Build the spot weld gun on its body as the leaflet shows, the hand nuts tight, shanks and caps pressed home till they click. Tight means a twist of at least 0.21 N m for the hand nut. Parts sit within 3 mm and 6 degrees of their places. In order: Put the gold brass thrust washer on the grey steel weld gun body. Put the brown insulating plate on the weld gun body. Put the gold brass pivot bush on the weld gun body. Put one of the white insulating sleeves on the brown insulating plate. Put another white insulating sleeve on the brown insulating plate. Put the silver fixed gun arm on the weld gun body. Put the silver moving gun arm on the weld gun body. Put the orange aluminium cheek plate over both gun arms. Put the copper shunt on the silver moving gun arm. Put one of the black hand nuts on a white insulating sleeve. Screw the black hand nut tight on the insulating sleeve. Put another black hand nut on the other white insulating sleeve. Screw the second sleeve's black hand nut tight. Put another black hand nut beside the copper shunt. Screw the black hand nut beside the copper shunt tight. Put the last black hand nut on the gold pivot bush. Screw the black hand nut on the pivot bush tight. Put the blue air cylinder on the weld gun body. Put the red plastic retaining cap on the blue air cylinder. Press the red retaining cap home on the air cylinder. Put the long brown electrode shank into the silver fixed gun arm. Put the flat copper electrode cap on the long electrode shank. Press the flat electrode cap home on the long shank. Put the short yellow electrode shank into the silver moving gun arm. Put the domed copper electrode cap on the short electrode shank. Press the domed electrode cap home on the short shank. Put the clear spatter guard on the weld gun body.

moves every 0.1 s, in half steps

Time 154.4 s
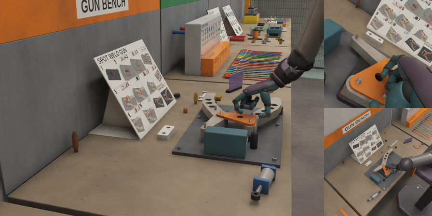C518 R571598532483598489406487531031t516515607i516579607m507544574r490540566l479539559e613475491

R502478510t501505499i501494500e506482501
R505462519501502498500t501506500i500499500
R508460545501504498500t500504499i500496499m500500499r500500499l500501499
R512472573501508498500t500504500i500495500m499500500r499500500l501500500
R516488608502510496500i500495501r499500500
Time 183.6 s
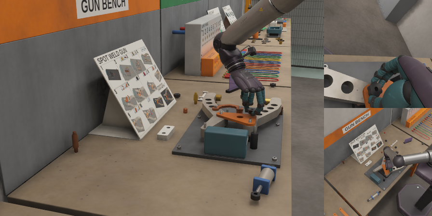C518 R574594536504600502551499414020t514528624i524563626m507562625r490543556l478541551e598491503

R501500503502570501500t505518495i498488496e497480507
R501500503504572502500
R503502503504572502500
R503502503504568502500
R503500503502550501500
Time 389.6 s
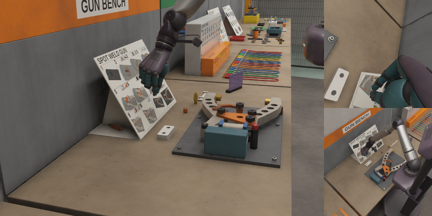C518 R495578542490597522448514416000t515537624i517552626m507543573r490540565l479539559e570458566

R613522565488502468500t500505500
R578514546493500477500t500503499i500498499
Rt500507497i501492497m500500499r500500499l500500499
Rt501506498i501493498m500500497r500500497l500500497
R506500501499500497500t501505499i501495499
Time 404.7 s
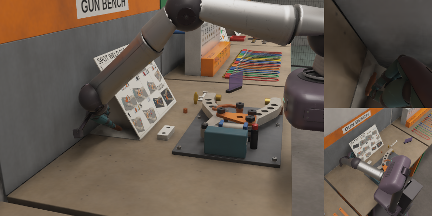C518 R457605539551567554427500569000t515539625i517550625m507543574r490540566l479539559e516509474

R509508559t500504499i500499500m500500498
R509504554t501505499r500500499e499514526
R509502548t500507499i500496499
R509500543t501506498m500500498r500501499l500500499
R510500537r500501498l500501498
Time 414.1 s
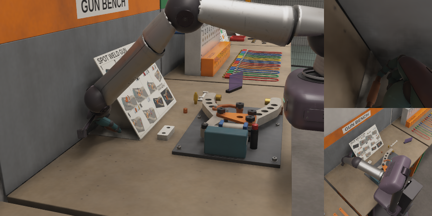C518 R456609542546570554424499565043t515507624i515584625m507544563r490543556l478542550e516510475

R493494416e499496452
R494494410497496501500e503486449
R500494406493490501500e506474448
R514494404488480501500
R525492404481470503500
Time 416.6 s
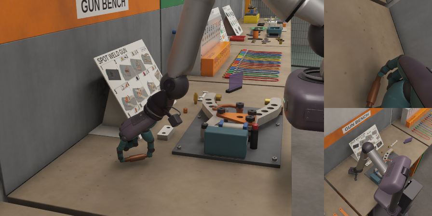C518 R482610488497597525404504471043t515507624i515584625m507544563r490543556l478542550e535475499

R537498470479466504500t501515500m500501500
R523498482486478502500
hold
hold
hold
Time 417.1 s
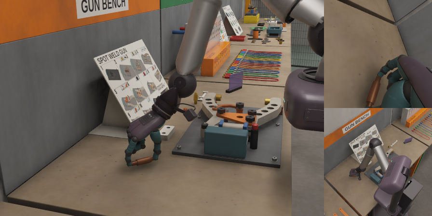C518 R486610483492598515410500456043t515507625i515584625m507545563r490543556l478542550e541478514

hold
R503500499
R504506500
R504512500
R504514502502500501500
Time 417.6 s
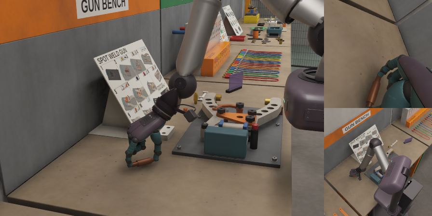C518 R486610483492599515410499456043t515507625i515584625m507545563r490543556l478542550e541479514

R502510501
hold
R502502501
hold
hold
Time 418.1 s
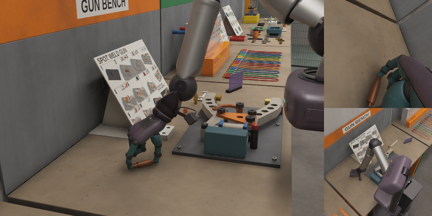C518 R486612483492598516410500456043t515507625i515584625m507545563r490543556l478542550e540480514

Rt500507500i500493500
Rt500501500i500500501
Rt500498500i500502500
Rt500496500i500504500
Rt500492500i500509499m500499503r500499502l500499501
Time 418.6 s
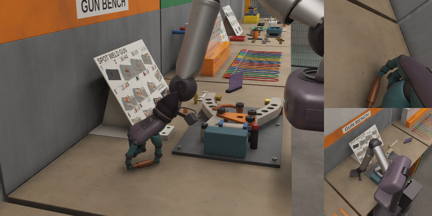C518 R486612483492598516410500456048t515503625i515588625m507545563r490543556l478542550e540480514

Rm500499506r500498506l501498505
Rt500497500i500505500r500499504l501499504
Rm500500506r500499503l501498506
Rm500500505r500499505
Rt500501500m500499505l500499504
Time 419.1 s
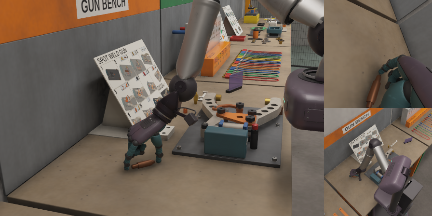C518 R486612483492598516410500456056t515499625i515595625m507544571r490540562l478539557e540480514

Rr500500504
hold
R502492501l501500501
R503480499
R503468499
R503462499
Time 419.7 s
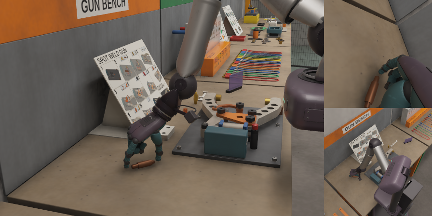C518 R486611483492598516410500456055t515499625i515595625m507543574r490540566l479539560e541478513

R502466501
R502478501
hold
hold
hold
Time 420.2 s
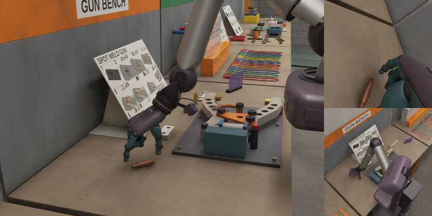C518 R486606483492598516410500456055t515499625i515595625m507543574r490540566l479539560e543474512

hold
R504478500497506501500t500511500i500488500
R504460500494512504500
R506454501489524506500t500511500i500489500
R508464501483532508500t500510500i500489500
R510478502479540508500t500510500i500495500
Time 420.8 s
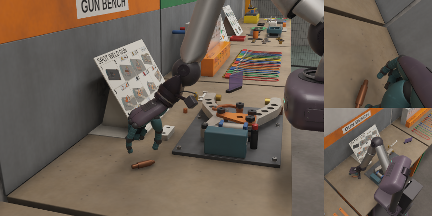C518 R487600483491599512406495466035t515512625i515580626m507543574r490540566l479539560e547470512

R512486503479544508500t500508500i500495500
R512490503479544508500t500499500i500497500e507508518
R513492501479546508500t500503499i501490499m500500499r500500499l500500499
R512494503478546510500t500501500i500497500m499500500r500500501l500500499
R513494501478546510500t501510499i501492499m500500499r500500499
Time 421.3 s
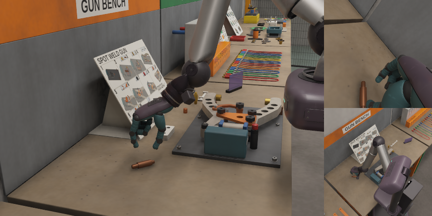C518 R488598483488599501401488494024t515518624i515571625m507543574r490540565l479539559e548471515

R513494501478546510500t500501500i500503500m500500501r500500501l500500501
R513494501478544510500
R513494501478544510500
R513494501478544510500
R513494499479546508500
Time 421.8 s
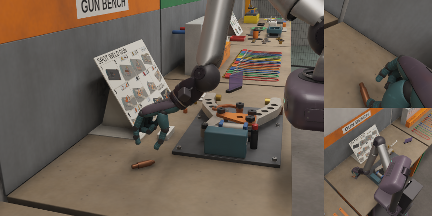C518 R490597483479597490406483531023t515521624i515573625m506543574r490540566l478539560e548475519

R513494501479546508500
R512494499479546508500e491526516
R513496499478544510500e490530517
R513496499478544510500e491530516
R513496499478544510500e490528513
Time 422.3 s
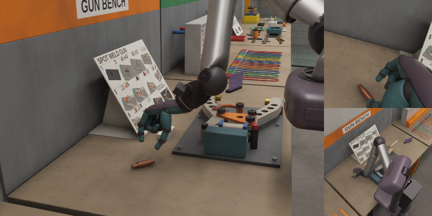C518 R491596483470594484420484558023t515520624i515573625m506543574r490540566l478539560e547479522

R512494499478546510500e489528510
R513496499479546508500e487530510
R513500499479546508500e485534509
R513506499481544509500e483542510
R512524499483536508500
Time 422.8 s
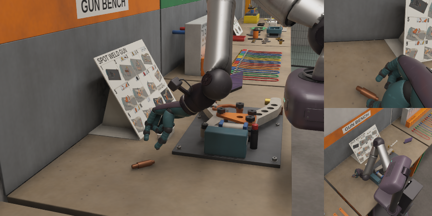C518 R493595482457589482446491584023t515520624i515573625m506543574r490540566l478539560e544486524

R508536497489526506500
R505534498
hold
hold
hold
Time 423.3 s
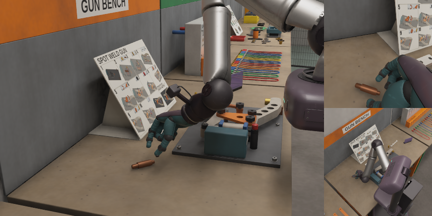C518 R494601482453587482456495590023t515520624i515573625m506543574r490540566l478539560e540493525

hold
hold
R489508506
R475518511498500499500
R466526513
R463528514
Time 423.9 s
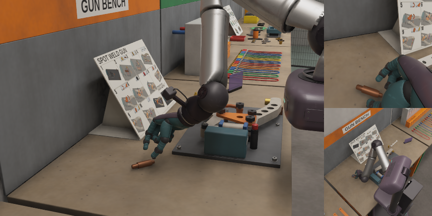C518 R492602483453587482456495590023t515520624i515573625m506543574r490540566l478539560e540495525

R474526510
R487528505
R497536503
R502542501
R502534501
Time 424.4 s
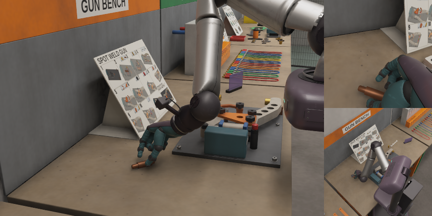C518 R487609484454587482456496590023t515520624i515573625m506543574r490540566l478539560e537501525

hold
hold
hold
hold
R502502501t499504500i499496500
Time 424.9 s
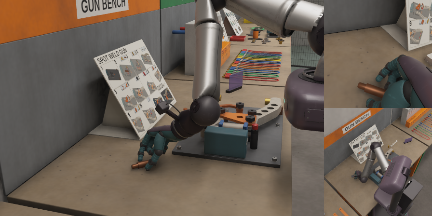C518 R487612484454587482456496590023t516521624i515573625m506543574r490540566l478539560e537503525

R502504501
Rt499504500i500496500
Rt499505500i500495500
hold
Rt499500500i500496500
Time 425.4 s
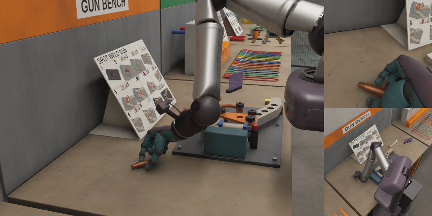C518 R488612484454587481456496590017t517523625i515566625m506543574r490540566l478539560e537503525

Ri500495500
hold
Ri500495500
Ri500495500
Ri500495500
Rt498501500i500499500
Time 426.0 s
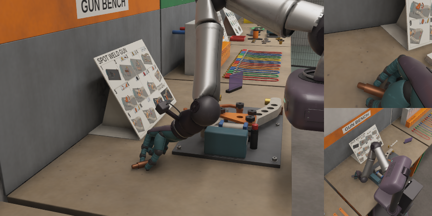C518 R487612484454587481456496590015t517522624i515560626m506543574r490540566l478539560e537503525

Rt499506499i501496498m500500499r500500499l501500499
Rt499510498i501492497m500500497r500500497l501500497
Rt499513498i502490497
Ri501493498m500500497r500500497l501500497
R502498501t499509498i501493498m500500497r500500497l501500497
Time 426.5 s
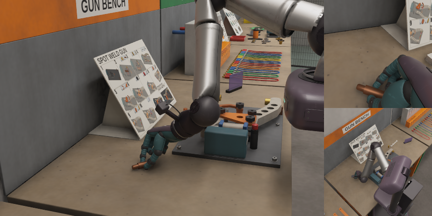C518 R487612485454587481456496590007t517527624i517555624m507543571r490540563l479539557e537503525

R502484501t499510498i501492497m500500497
R502470501m500500497r500500497l500500498e511478505
R503468499t499508499i501492498m500500497r500501497l500500498
Rt500504499i500496499m500500497l500501498
R503490499m500500497
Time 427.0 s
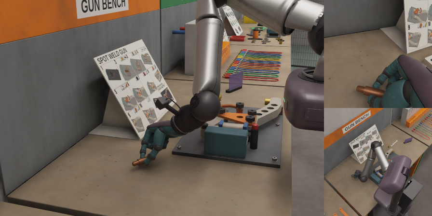C518 R487609484454587482456496590007t515527624i516555625m507544567r490541559l479539553e538500525

Rt502505499i501495498m500501498r500501499l500501499
Rt502507499i501494498l500501499
Rt502508498i501493497m500501498r500501498
R502492501t501510498i501491497l500501499
R502470501r500501498
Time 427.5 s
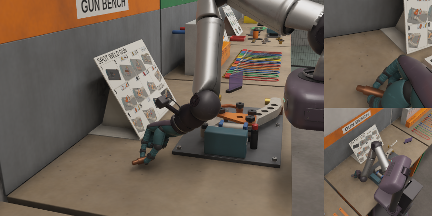C518 R487608484454587482456495590008t516527624i516555625m507545564r490542557l478541552e538499525

R505442504t501511498i502490497m500500499l500501499
R511410509500496500500t501512497i502489496
R518386519498490499500e581382505
R532378536499480497500e619364513
R545382551500470496500e652358512
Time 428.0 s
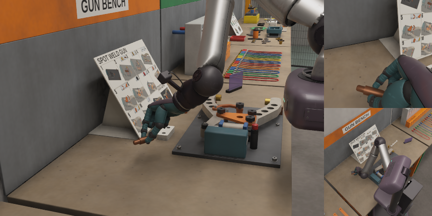C518 R489594486454587480454496589007t516528624i516555625m507545563r490542556l478542551e549482526

R560402566501462494500e672372511
R570426575499456493500
R576454580500452491500
R577474582500450491500
R579492583500450491500
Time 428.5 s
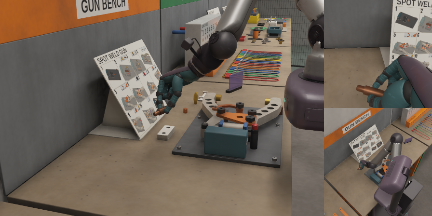C518 R502577501467589468429499570007t516528624i516555625m507545563r490542556l478542551e583462529

R578502585500450491500
R578508585500450491500
R579510583500450491500
R577512582500452491500
R577512582499452493500
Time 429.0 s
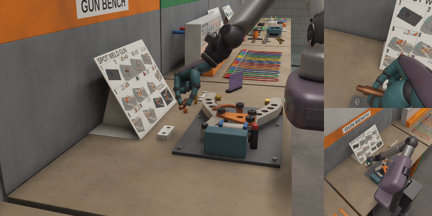C518 R518578517485590459409504542007t516528624i516555625m507545563r490542556l478542551e611467536

R576512581497450492500
R576512581498450490500t502511497r499501500
R576512581500450491500
R576512580500450491500
R576512580500452491500
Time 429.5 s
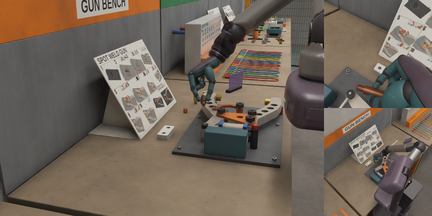C518 R533581534505590457401510509007t517528624i516555625m507545563r490543556l478542551e626479541

R575512577500452491500
R573512576498450490500
R573512576498450490500
R573512576498450490500
R573512576500450491500
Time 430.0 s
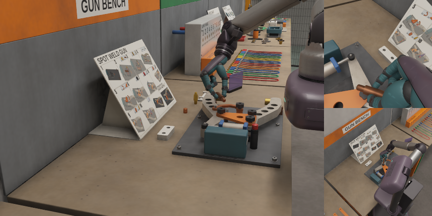C518 R549584550524589461404515475007t517528624i516555625m507545563r490543556l478542551e628488546

R573512576500450491500
R572512575500450491500
R572512575500450491500
R572512575500450491500
R572512574500450491500
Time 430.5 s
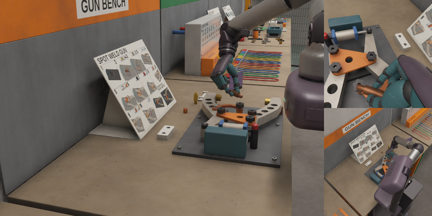C518 R563586565539587471417519447007t517528624i516555625m507545563r490543556l478542551e623495550

R574512574500450489500
R572512574500450489500
R574512574500450489500
R572516574500450491500e467536516
R571524571500452491500e469540515
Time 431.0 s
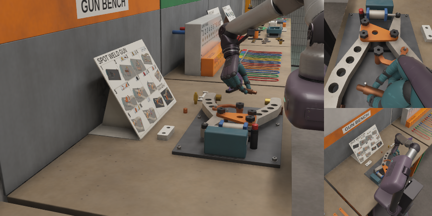C518 R579590583553584488444524421007t517528624i516555625m507545563r490543556l478542551e616501554

R561540560500458491500e471548516
R549556548501468494500
R531566529500478496500
R517566516
R508548506
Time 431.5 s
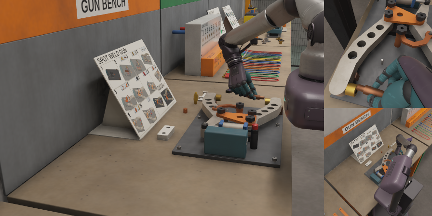C518 R589600593557582499463525411007t517528624i516555625m507545563r490543556l478542551e611511556

hold
hold
hold
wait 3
R500498496
R498498495
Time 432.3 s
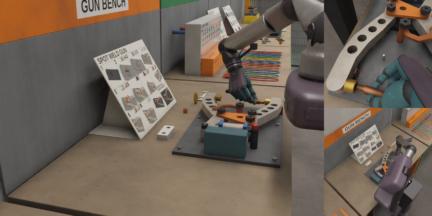C518 R589604593557582500464525410007t517528624i516555625m507545563r490543556l478542551e610513557

hold
hold
hold
R498494499501492498500
R498492499501486498500
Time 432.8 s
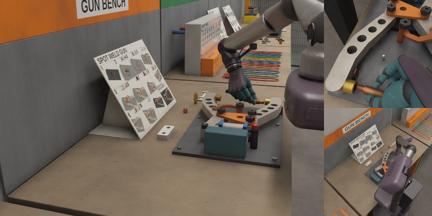C518 R589603593558582501465525410007t517528624i516555625m507545563r490543556l478542551e610513557

R498492499501486498500
R501496498
R503498497
R506498496
R509498495
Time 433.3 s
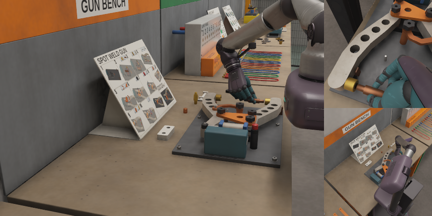C518 R589603593558581504470526408007t517528624i516555625m507545563r490543556l478542551e609512557

R511498494
R514498493
R514498493
R511498494i502488496
hold
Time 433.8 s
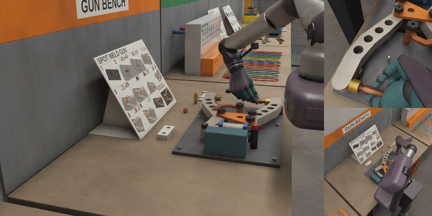C518 R591603592558581504470526408007t517528624i516555625m507545563r490543556l478542551e611511556

hold
hold
hold
R509498495t502519495i504480491m500500501r500500501l501499501
R517498492t503530489i506470484
R521498492t503532487i507468482
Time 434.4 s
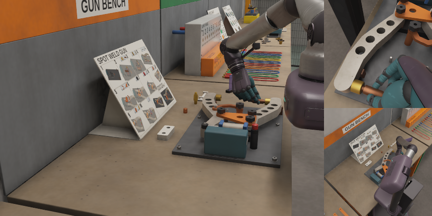C518 R593603592558581504470526408006t518529624i516554625m507545564r490543557l478541552e612510556

R518500493t503533486i507468481r500500499
R516500494m500500499l500501499
R516502494i507468481
hold
hold
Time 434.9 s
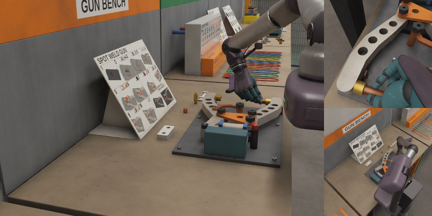C518 R594603591558582504470526408005t517529624i516554625m507545563r490543556l478542551e614509556

hold
R505502498
R498500499
R491498500
R486498502
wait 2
